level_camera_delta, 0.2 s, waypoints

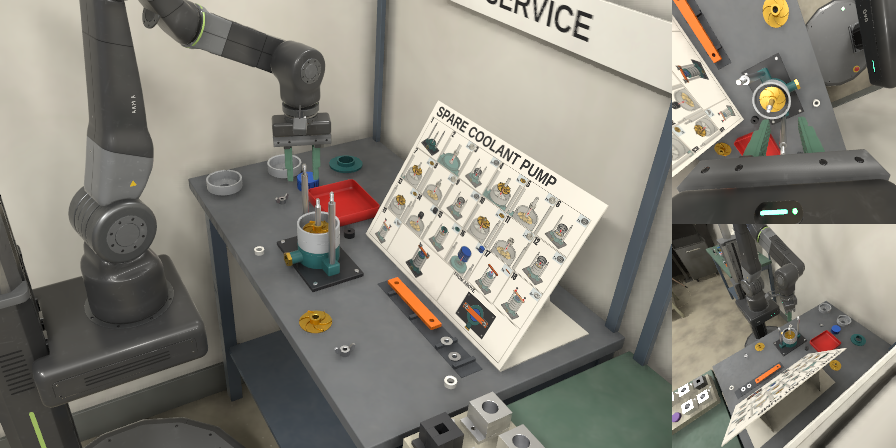R -65 657 1177, 0 100 0, -99 0 -12, 40. Base. Camera 873, 0 55 83, 100 0 0

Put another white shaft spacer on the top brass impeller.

R462526494500500500500 B500500500
